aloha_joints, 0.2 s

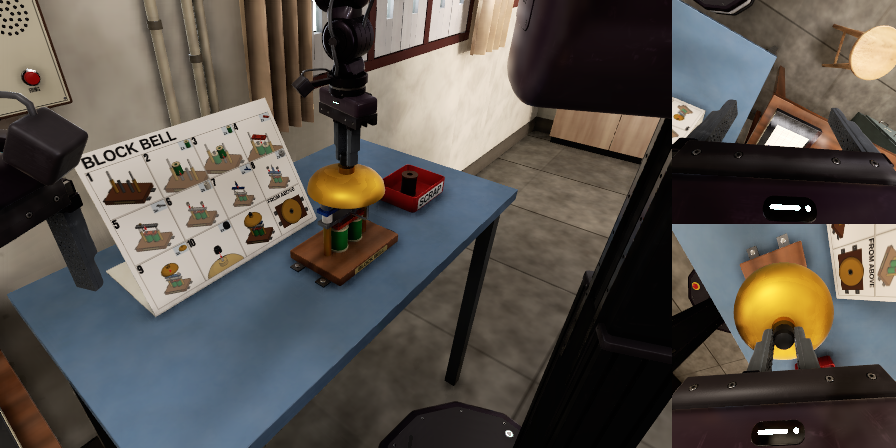R joints 89 41 -108 117 -74 -9 -69, 380 -142 1041, 0 0 -100, 80 -60 0, 24. L joints -32 124 12 100 -60 24 120, 450 441 1158, 0 0 -100, 0 100 0, 110. Torso joints 919. Base. Camera 180 572 1382, 25 -79 -56, -96 -29 0
[-0.552, 2.173, 0.204, 1.743, -1.055, 0.424, 2.088, 1.00, 1.546, 0.715, -1.879, 2.038, -1.289, -0.165, -1.199, 0.22, 0.919, 0.000, 0.000, 0.000]

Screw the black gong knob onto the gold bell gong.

[-0.552, 2.174, 0.204, 1.741, -1.056, 0.427, 2.087, 1.00, 1.560, 0.710, -1.901, 2.035, -1.270, -0.156, -0.713, 0.13, 0.918, 0.000, 0.000, 0.000]
